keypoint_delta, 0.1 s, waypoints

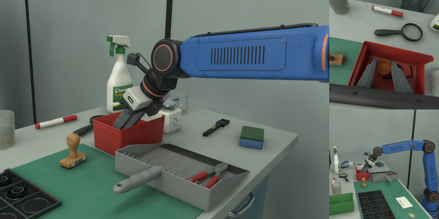R -105 327 808, -50 80 34, 57 1 82, 39. Camera 1228, 2 30 95, 100 -6 0

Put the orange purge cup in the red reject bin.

R499513502490499487506500511
